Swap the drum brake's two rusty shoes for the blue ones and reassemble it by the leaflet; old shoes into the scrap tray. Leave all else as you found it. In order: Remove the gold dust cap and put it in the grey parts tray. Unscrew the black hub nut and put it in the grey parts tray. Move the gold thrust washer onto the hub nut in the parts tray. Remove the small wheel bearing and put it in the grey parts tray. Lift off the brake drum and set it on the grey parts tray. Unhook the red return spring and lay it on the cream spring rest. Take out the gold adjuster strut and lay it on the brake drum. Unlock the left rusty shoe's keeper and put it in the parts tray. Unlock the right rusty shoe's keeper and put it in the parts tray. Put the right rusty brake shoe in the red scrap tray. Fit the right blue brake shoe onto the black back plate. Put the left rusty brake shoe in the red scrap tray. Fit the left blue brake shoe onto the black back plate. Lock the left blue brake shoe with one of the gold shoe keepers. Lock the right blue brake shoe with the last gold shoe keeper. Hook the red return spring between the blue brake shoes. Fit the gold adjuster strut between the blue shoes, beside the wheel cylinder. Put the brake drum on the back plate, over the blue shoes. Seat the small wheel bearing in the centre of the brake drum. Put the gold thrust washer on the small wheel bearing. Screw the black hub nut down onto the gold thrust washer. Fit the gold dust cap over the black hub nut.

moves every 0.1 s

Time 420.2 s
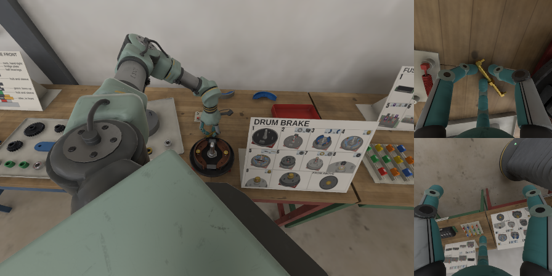C554 R628553214500600500433500575142t500418647i571541647m429541647e598498149 L504664379505600493560491420024t500520647i517490646m483490646e449559365 E548554

Li500500501
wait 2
Lt500494500i495503500m504502500
L499499500m505502500
Lt500494500i495503500m505503500
Lt500494500i495503500m505503500
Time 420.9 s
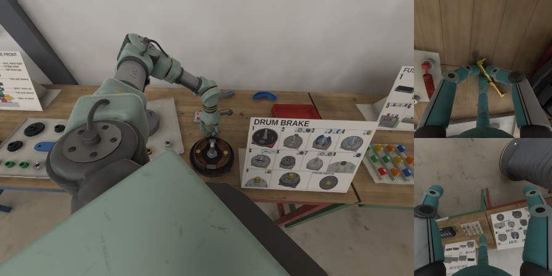C554 R628553214500600500433500575142t500418647i571541647m429541647e598498149 L504663379506600493560491420013t500514647i513493647m487493647e449559365 E548554

Lt500499500i495503500m505503500
Li495503499m505503499
Li494504499m505503499
Li495503499m505503499
Li495503500m504503500
